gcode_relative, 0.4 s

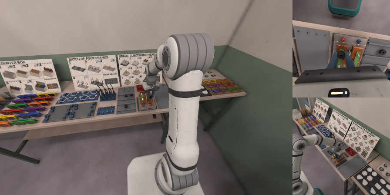R 537 12 93, 0 0 -100, -22 98 0, 25. Base. Camera 5 136 616, 70 -12 -70, -17 -99 0

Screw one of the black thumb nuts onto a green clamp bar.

G91 G1 X-0.2 Y0.4 Z-0.1 A-0.2 B-0.5 C-47.0 S15.7
